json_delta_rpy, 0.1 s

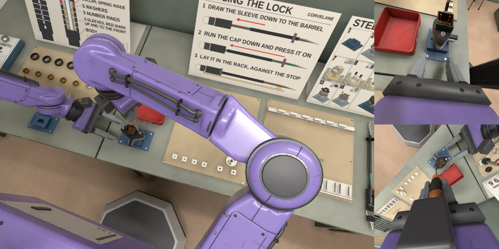R 398 14 240, -2 3 -100, 42 91 2, 30. L 392 112 34, 6 -76 -64, -100 -8 0, 50. Base. Camera 218 -217 787, 34 13 -93, 34 -94 0

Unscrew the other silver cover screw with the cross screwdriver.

{"right": {"position": {"x": 0.0, "y": -0.1, "z": -0.4}, "rotation": {"roll": 0.0, "pitch": 0.0, "yaw": -12.1}, "grip": 0.00}}
